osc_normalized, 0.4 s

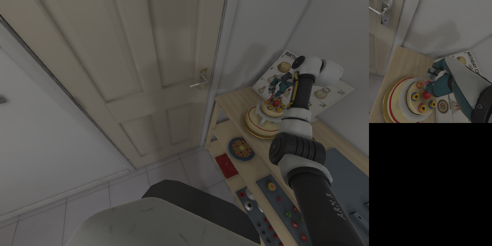R 709 -196 236, 5 4 -100, 91 40 6, 15, tips 15 32 125, 24 61 125, 6 62 125, -10 40 66, -21 39 59. Base. Camera 62 24 695, 55 22 -80, 37 -93 0

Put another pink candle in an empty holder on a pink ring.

[-0.038, -0.063, 0.200, -0.003, 0.012, -0.050, 0.68, 0.000, 0.000, 0.000, 0.000, 0.000, 0.000, 0.000, 0.000, 0.000, 0.000, 0.000, 0.000, 0.000, 0.000, 0.000, 0.000, 0.000, 0.000]
